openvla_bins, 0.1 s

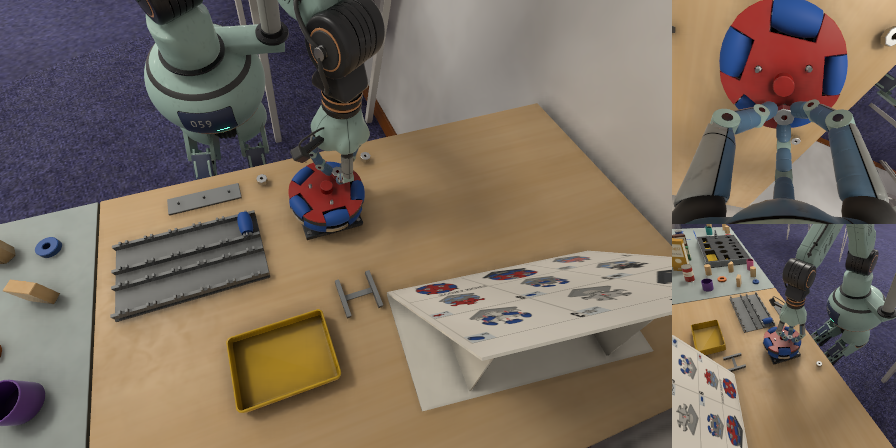R 4 -101 607, -3 50 86, -30 -83 47, 17, tips 0 -17 146, 14 8 146, -15 8 146. Base. Camera 572, 3 -50 -86

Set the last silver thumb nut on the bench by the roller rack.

123 132 116 127 136 142 5 128 128 128 128 128 128 128 128 128 128 128 128
